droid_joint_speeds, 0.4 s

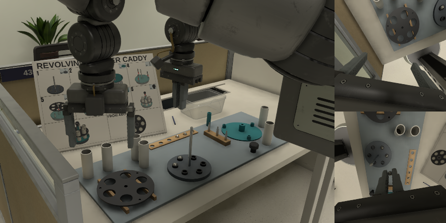R joints 103 2 -112 93 -67 11 85, 500 -26 945, 0 0 -100, 99 13 0, 11. L joints 113 37 -126 122 -62 5 125, 451 270 955, 0 0 -100, -71 -71 0, 110. Torso joints 752. Base. Camera -40 581 1268, 64 -66 -39, -71 -70 3

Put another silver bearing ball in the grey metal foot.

[-0.17, -0.26, -0.01, 0.23, 0.07, -0.27, 0.02, 0.93, 0.00, -0.01, 0.00, -0.01, 0.00, 0.01, 0.00, 0.00, -0.003, 0.000, 0.000, 0.000]
